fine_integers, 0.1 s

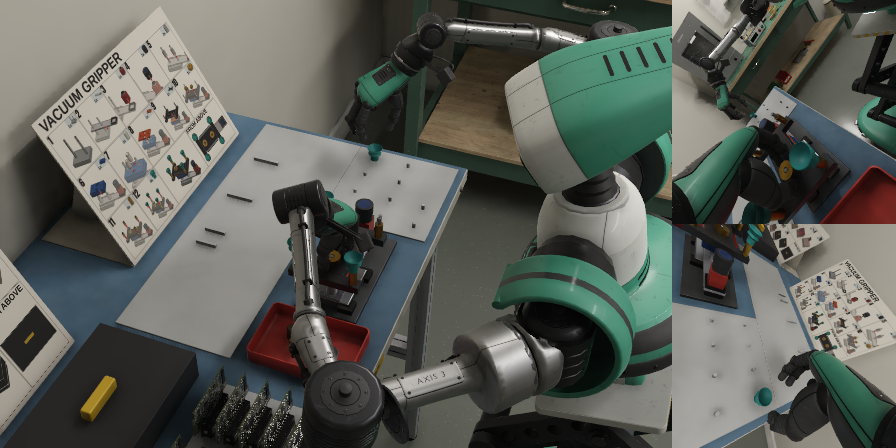R 506 -355 71, 7 -8 -99, 70 71 0, 44, tips 15 18 124, 23 77 125, 6 76 125, -10 40 66, -21 39 59. L 439 47 107, 16 -3 -99, 21 98 0, 26, tips 16 -27 124, 24 -69 126, 6 -68 125, -9 -40 61, -21 -40 55. Base. Camera 28 1088 1169, 27 -70 -66, -93 -37 0
50573,-35473,7061,11553,28137,-697,4382,1537,1751,12386,2336,7654,12515,603,7612,12516,-954,4010,6616,-2130,3945,5947,43850,4664,10669,3217,29628,-196,2599,1608,-2741,12430,2445,-6873,12557,575,-6806,12521,-949,-3988,6085,-2140,-3963,5522,0,0,0

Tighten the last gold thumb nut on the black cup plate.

50592,-35522,7030,11554,28137,-700,4404,1526,1810,12385,2333,7660,12513,678,7579,12509,-955,4012,6629,-2152,3921,5889,43757,4526,10750,-3454,29598,339,2866,1601,-2539,12430,2445,-6992,12560,574,-6908,12520,-954,-3991,6082,-2111,-3961,5537,-1,5,0
